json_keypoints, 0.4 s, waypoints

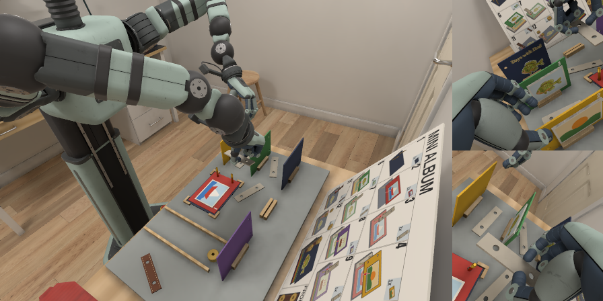R 522 -37 121, -18 -4 -98, 36 93 -10, 8, tips 14 24 91, 15 52 92, 5 38 54, -8 36 48. L 441 132 124, -4 -42 -91, -99 16 -3, 30, tips 12 -18 104, 18 -61 106, 4 -61 106, -11 -61 102. Base. Camera 709 -464 534, -37 68 -63, 91 42 -8
{"right": {"points": [543.8, -32.3, 239.0, 516.8, -49.8, 122.5, 527.1, -23.8, 119.6], "thumb": [14.4, 23.9, 90.8], "index": [15.2, 51.9, 92.1], "middle": [5.3, 37.5, 53.9], "ring": [-8.4, 35.7, 48.1]}, "left": {"points": [446.1, 182.3, 232.9, 416.3, 135.9, 123.5, 465.6, 127.7, 125.0], "thumb": [12.4, -18.0, 104.4], "index": [18.2, -60.7, 105.7], "middle": [3.5, -60.6, 105.6], "ring": [-11.0, -60.8, 102.0]}, "base": [0.0, 0.0, 0.000]}

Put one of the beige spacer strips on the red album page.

{"right": {"points": [498.7, -18.5, 192.4, 471.1, -36.3, 76.5, 474.7, -16.7, 74.4], "thumb": [15.0, 26.6, 89.0], "index": [15.9, 47.4, 90.1], "middle": [5.2, 37.5, 54.5], "ring": [-8.4, 35.9, 48.7]}, "left": {"points": [446.3, 182.7, 232.6, 416.4, 136.3, 123.1, 465.8, 128.1, 124.5], "thumb": [12.6, -18.4, 104.4], "index": [18.1, -60.3, 105.7], "middle": [3.6, -60.0, 105.6], "ring": [-10.9, -60.6, 101.9]}, "base": [0.0, 0.1, 0.000]}
